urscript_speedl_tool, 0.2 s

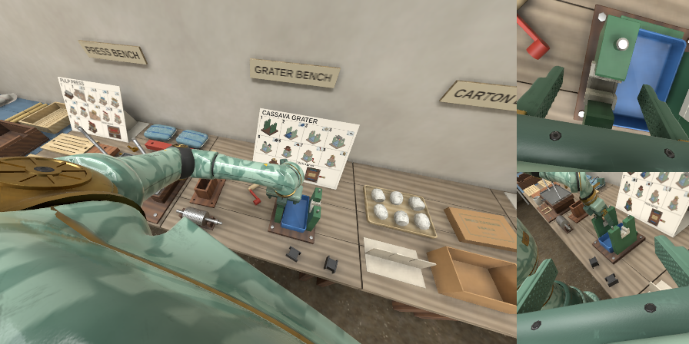R 425 306 6, -65 35 68, 73 5 68, 110. L 91 575 326, 7 97 25, 96 0 -27, 84. Base. Camera 1454, 0 79 62, 100 0 0

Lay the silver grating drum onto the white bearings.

speedl(in_tool([0.000, 0.000, 0.000, 0.00, 0.00, 0.00]), a=5) # right
rq_move(0) # right
speedl(in_tool([0.029, 0.002, -0.106, 0.00, -0.02, 0.00]), a=5) # left
rq_move(59) # left
set_base([0.000, 0.000, 0.00])
